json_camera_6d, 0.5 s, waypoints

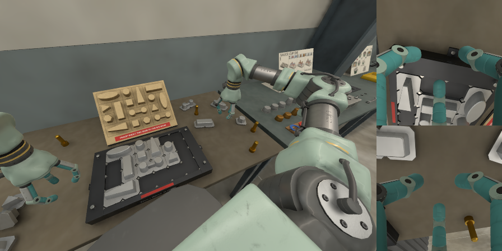R 204 -66 676, 0 73 68, 93 25 -27, 45, tips 0 -30 146, 27 15 146, -26 15 147. L -401 187 393, 2 76 65, -90 -26 33, 53, tips 0 35 147, 29 -17 147, -30 -17 147. Base. Camera 497, 0 -73 -69
{"right": {"position": [0.204, -0.066, 0.676], "rotation": [0.372, -0.635, 0.677, 0.928, 0.253, -0.273], "gripper": 0.045, "thumb": [0.000, -0.030, 0.146], "index": [0.027, 0.015, 0.146], "middle": [-0.026, 0.015, 0.147]}, "left": {"position": [-0.401, 0.187, 0.393], "rotation": [-0.425, 0.590, -0.686, -0.905, -0.263, 0.335], "gripper": 0.053, "thumb": [0.000, 0.035, 0.147], "index": [0.029, -0.017, 0.147], "middle": [-0.030, -0.017, 0.147]}, "base": [0.000, 0.000, 0.000]}

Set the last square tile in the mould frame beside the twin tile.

{"right": {"position": [0.203, -0.067, 0.676], "rotation": [0.372, -0.634, 0.678, 0.928, 0.253, -0.272], "gripper": 0.045, "thumb": [0.000, -0.031, 0.146], "index": [0.026, 0.015, 0.147], "middle": [-0.026, 0.015, 0.147]}, "left": {"position": [-0.525, 0.229, 0.397], "rotation": [0.034, 0.293, -0.956, -0.989, 0.145, 0.010], "gripper": 0.059, "thumb": [0.000, 0.038, 0.147], "index": [0.032, -0.019, 0.146], "middle": [-0.033, -0.019, 0.147]}, "base": [0.000, 0.000, 0.001]}
